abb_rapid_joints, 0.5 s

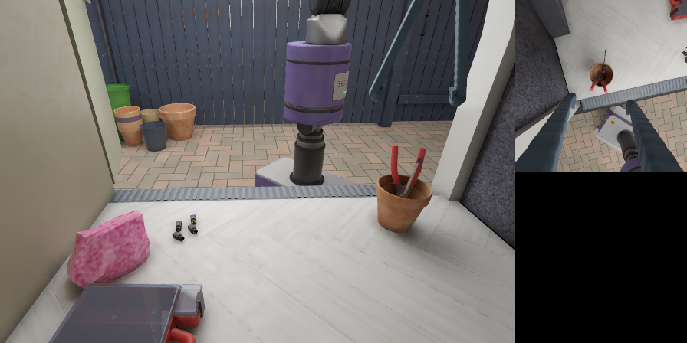R joints 37 33 108 3 42 25, 540 -365 854, -3 7 -100, -91 -42 -1, 171. Torso joints 105. Camera 758 -1225 1043, -60 64 -47, 73 68 0
MoveAbsJ [37.1,33.3,108.5,3.3,41.7,25.3], vmax, fine, tool0;
g_MoveTo 170.6;
Set_torso [105.0];

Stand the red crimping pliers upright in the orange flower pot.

MoveAbsJ [37.1,33.5,107.9,3.2,42.9,25.4], vmax, fine, tool0;
